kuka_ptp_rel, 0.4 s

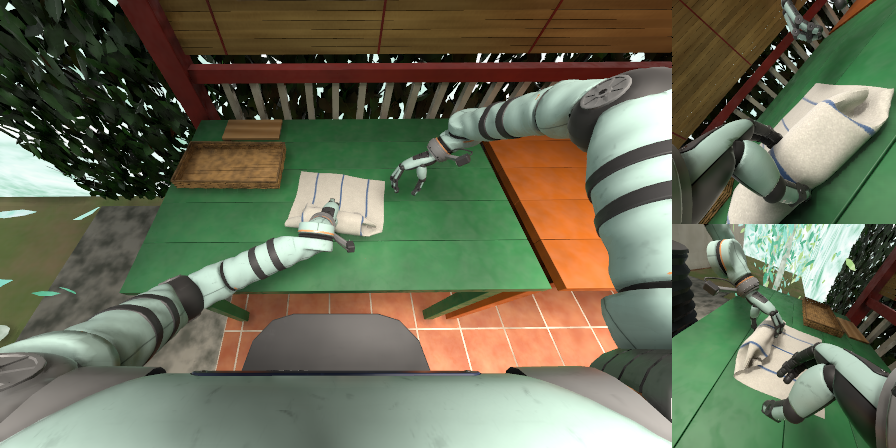R joints 96 42 -138 60 -149 -71 -65, 510 -197 109, -40 8 -91, 27 96 -4, 34, tips 13 16 104, 17 62 105, 4 63 105. L joints 31 19 -56 103 13 -85 87, 458 7 35, 25 -4 -97, -95 16 -26, 55, tips 13 -7 104, 17 -74 105, 3 -74 105. Torso joints 294. Base. Head 0 55. Camera 104 -1 607, 51 0 -86, 0 -100 0

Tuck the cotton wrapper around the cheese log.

R: PTP_REL {A1 0.03, A2 0.01, A3 -0.01, A4 0.05, A5 -0.01, A6 0.05, A7 -0.01}
R: GRIP(34.1)
L: PTP_REL {A1 3.51, A2 -3.77, A3 6.90, A4 -4.86, A5 18.60, A6 -9.44, A7 -5.79}
L: GRIP(39.5)
